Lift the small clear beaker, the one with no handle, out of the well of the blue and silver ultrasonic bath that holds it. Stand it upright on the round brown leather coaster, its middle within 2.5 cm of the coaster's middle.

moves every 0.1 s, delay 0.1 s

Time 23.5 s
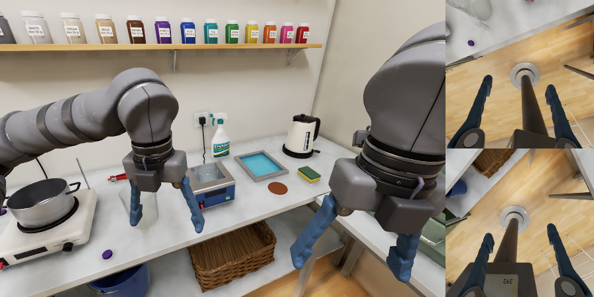C529 R546573292500600501599500487124e624528270 L472585322500600500599500487124e392544323

hold
L500501506501500500500
L501502514502501499500
L503504530505502498500
L505506546509504497500
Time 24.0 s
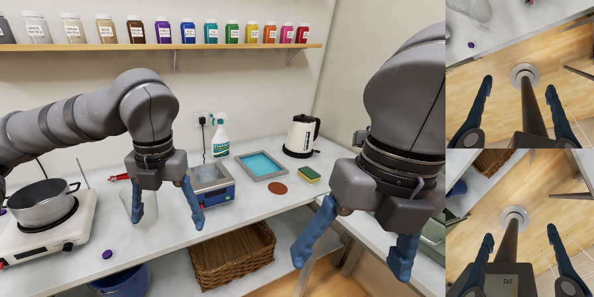C529 R546573292500600501599500487124e624528270 L472586324500600501599500487124e392544323

L506508559513505496500
L508509567517507495500
L508509569520507494500
L508509569522508494500
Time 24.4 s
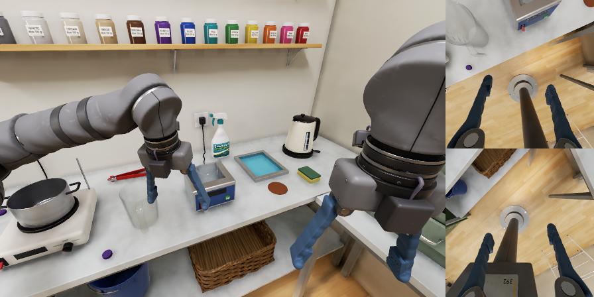C529 R546573292500600501599500487124e624528270 L474588344506599515598497480124e391546323

L506508567523508493500
L505507566523509493500
L505506566523509493500
L508506566523509493500
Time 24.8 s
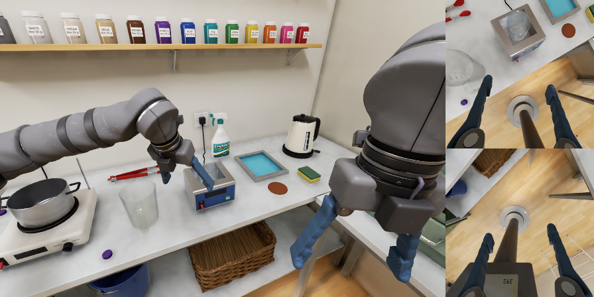C529 R546573292500600501599500487124e624528270 L477591366516591538595496470124e389550322

L509507567523508493500
L509508569523508493500
L508511569521508493500
L508514569520508493500
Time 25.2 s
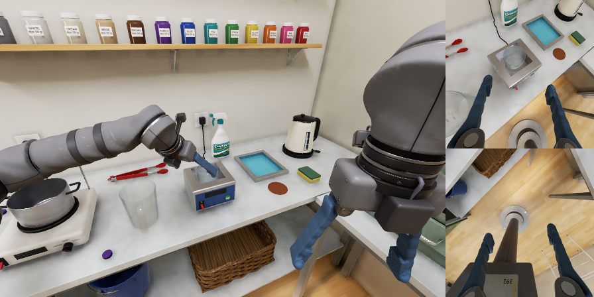C529 R546573292500600501599500487124e624528270 L480594389527578557592498460124e387557321

L508517563516506495500
L507519556512504496500
L507518543
L505517530
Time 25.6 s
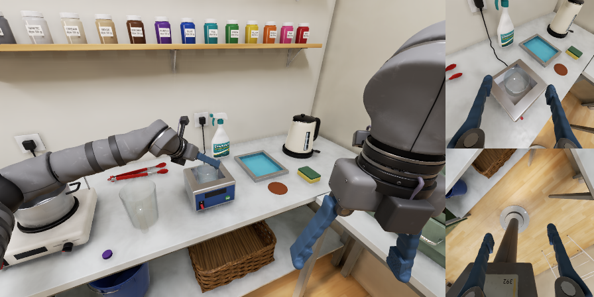C529 R547573292500600501599500487124e624528270 L482600410535566567589500454124e389565322

L504512517
hold
hold
hold
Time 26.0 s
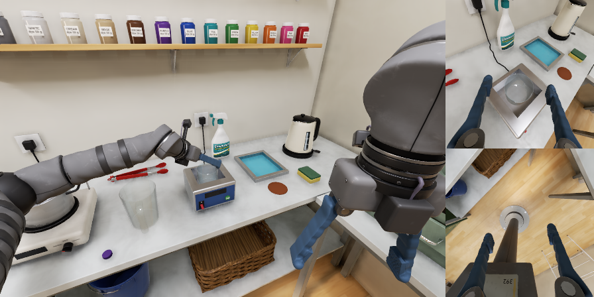C529 R546573292500600501599500487124e624528270 L483603416535565568589500454124e392568324

L501501501
L503505504
L505510508
L508518512
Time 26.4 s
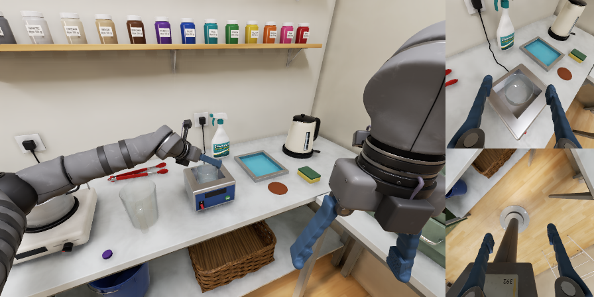C529 R546573292500600501599500487124e624528270 L484604417536564568589500454124e392568324

L510524514
L510527513
L507527510
L504522505
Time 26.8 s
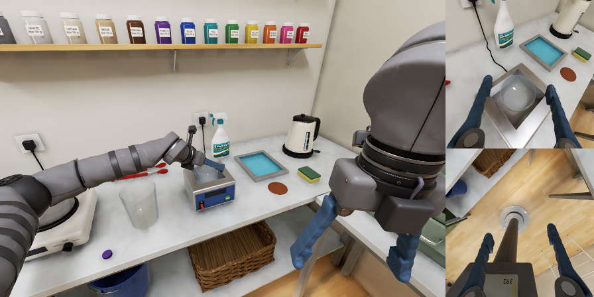C529 R546573292500600501599500487124e624528270 L487612421535565568589500454124e396571327

L502517502
L501510500
hold
hold
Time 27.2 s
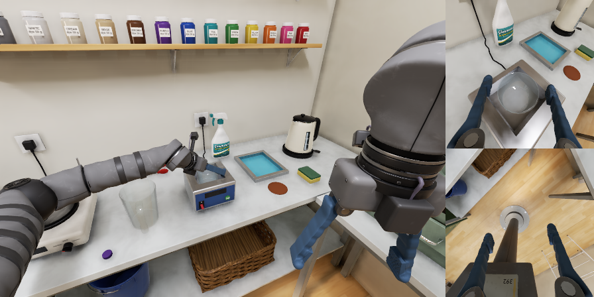C529 R546573292500600501599500487124e624528270 L488617422535564568589500454124e398574327

L500500500500500500460
L500500500500500500460
L500500500500500500460
L500500500500500500461
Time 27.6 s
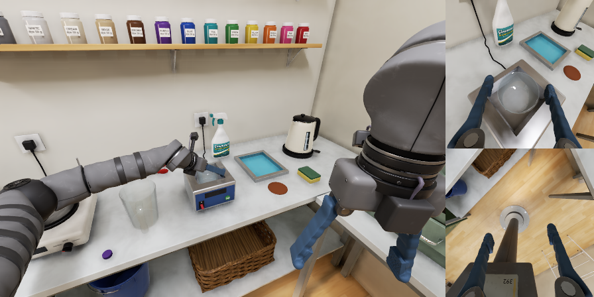C529 R546573292500600501599500487124e624528270 L488618422535564568589500454108e398574327

hold
hold
hold
hold
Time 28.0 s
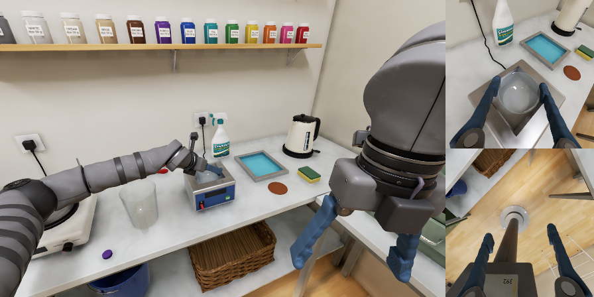C529 R546573292500600501599500487124e624528270 L488618422536564568589500454088e398574327

L500499500
L500494500
L500487501
L499473501
L499462501
L499456501
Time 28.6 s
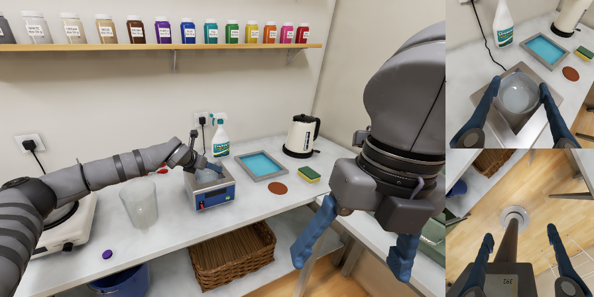C529 R546573292500600501599500487124e624528270 L488612422535564568589500454088e398571328

L500458501
L500466500
L500475500
L501485499
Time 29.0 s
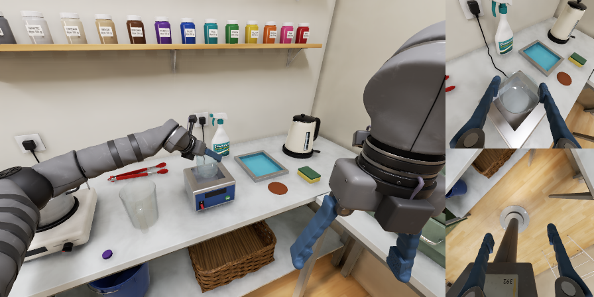C529 R546573292500600501599500487124e624528270 L487599422535564568589500454088e398565328

hold
hold
hold
L507500500
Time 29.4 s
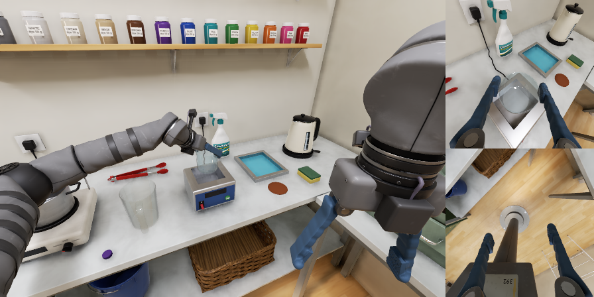C529 R546573292500600501599500487124e624528270 L488597422535564568589500454088e398565328

L516500501e510496506
L531501501500501500500
L545500502
L557500504500502500500e542489520
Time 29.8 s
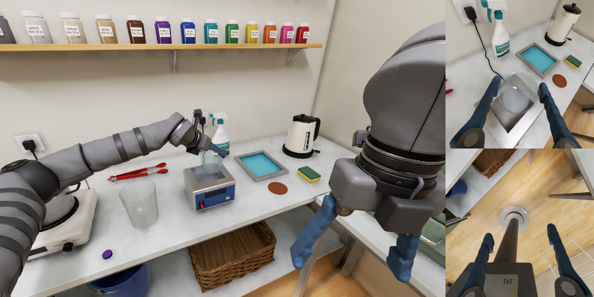C529 R546573292500600501599500487124e624528270 L494597422536564568588500453088e401564330

L564500505500502500500
L569498506501503500500
L571499504501503500500e559486517
L571500504501503500500
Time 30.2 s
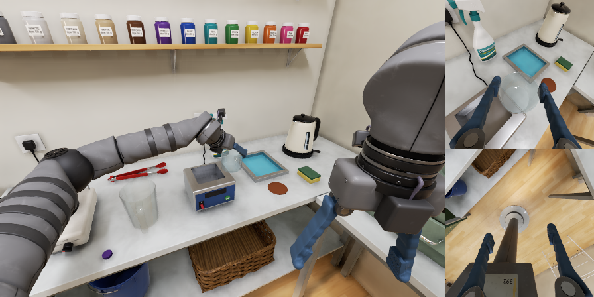C529 R546573292500600501599500487124e624528270 L516597424538565566587500451088e417561337

L569502505500503500500
L569507507500503500500
L570513509500504500500
L569520508
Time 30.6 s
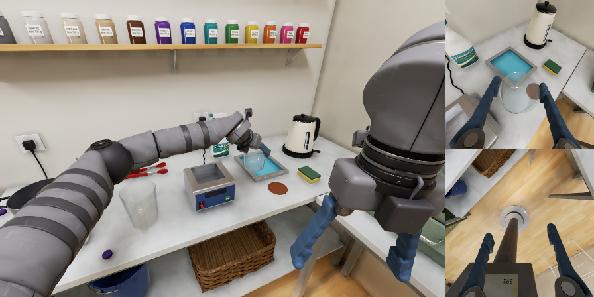C529 R546573292500600501599500487124e624528270 L542599426540565565585500447088e444559341

L565526507501503499500
L556536504501502499500
L546546502501502499500
L532551500
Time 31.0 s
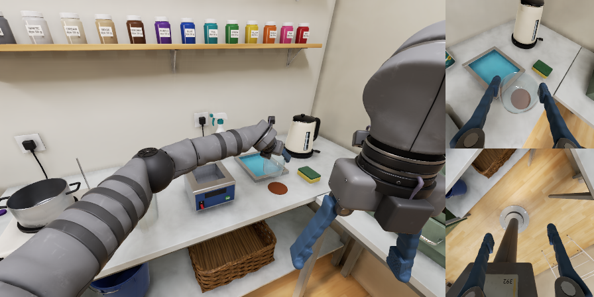C529 R546573292500600501599500487124e624528270 L560607428542565563583500445088e462563340

L519550500e529523490
L509542501
L503534501
L500525501
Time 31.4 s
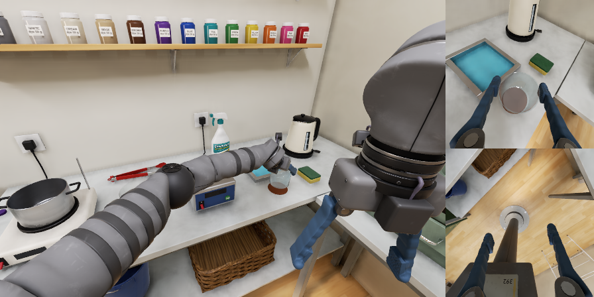C529 R546573292500600501599500487124e624528270 L567623428543564564583500444088e473571336

L499517500
L499510500
hold
hold
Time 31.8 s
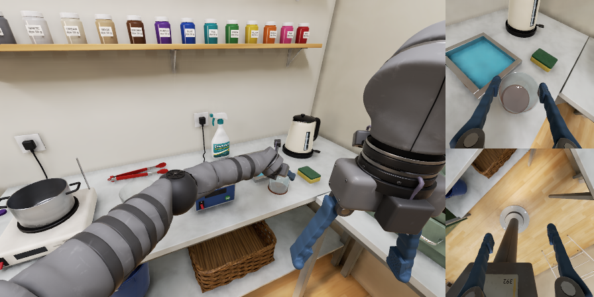C529 R546573292500600501599500487124e624528270 L567629428543564564583500444088e475574335

hold
L500500500500500500530
hold
hold
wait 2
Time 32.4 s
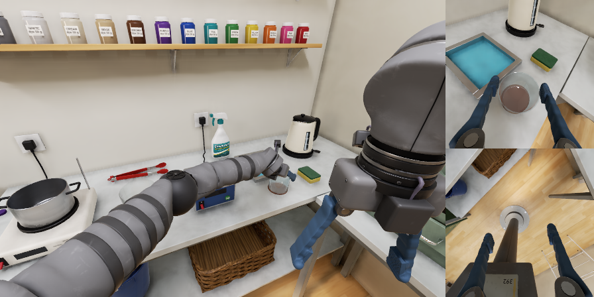C529 R546573292500600501599500487124e624528270 L567629428543564564583500444107e475574335

hold
L499499500
L498495499
L496489496
L493480491
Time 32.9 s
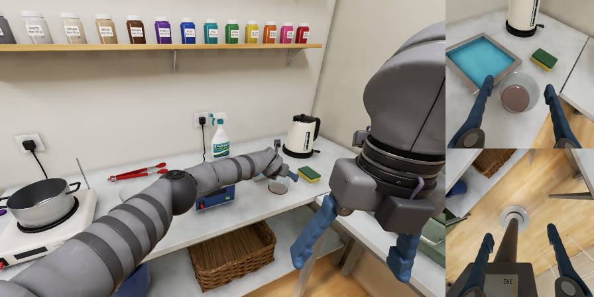C529 R546573292500600501599500487124e624528270 L567628428543564564583500444118e474574335

L488473485
L483469479
L480469475
L480472474
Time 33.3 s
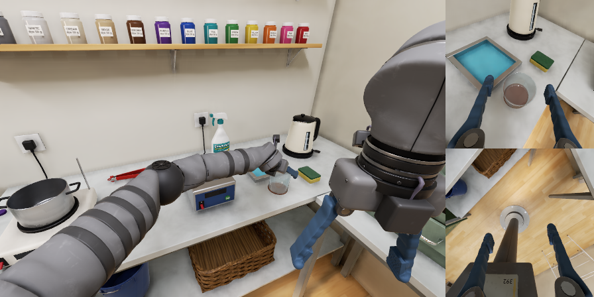C529 R546573292500600501599500487124e624528270 L564620424543563564583500444118e465569338

L482476476
L488481481
L493487486
L497493492
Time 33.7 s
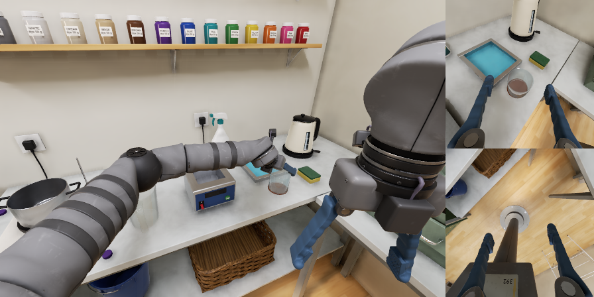C529 R546573292500600501599500487124e624528270 L558612416543563564583500444118e453562341

hold
hold
hold
hold
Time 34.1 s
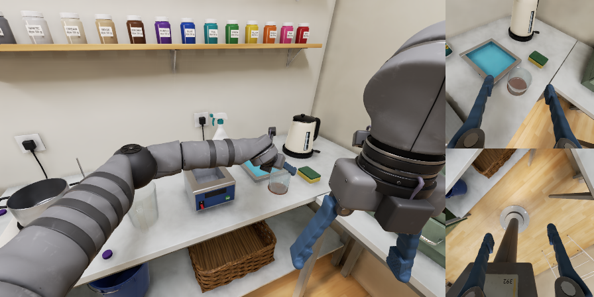C529 R546573292500600501599500487124e624528270 L557610414543564564583500444118e452561341

hold
hold
hold
hold
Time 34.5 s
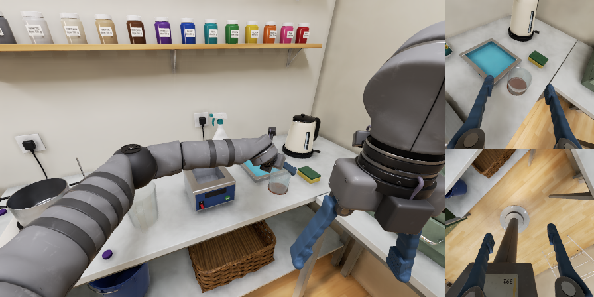C529 R546573292500600501599500487124e624528270 L557610414543564564583500444118e452561341

hold
hold
hold
hold
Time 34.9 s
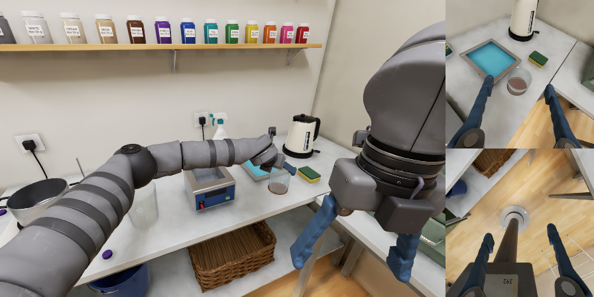C529 R546573292500600501599500487124e624528270 L557610414543564564583500444118e452561341

done
